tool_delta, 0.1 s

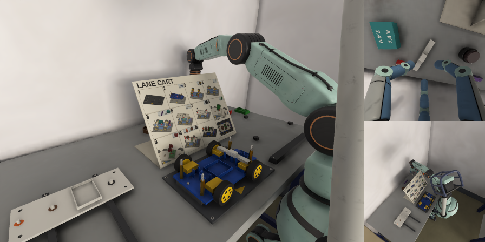R 71 276 993, 0 100 0, -92 0 -40, 48, tips 0 -32 147, 28 16 147, -28 16 147. Base. Camera 360, 0 37 93, 100 0 0

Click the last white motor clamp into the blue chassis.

R500497515500500500499t500500500i500500500m500500500 B500500500
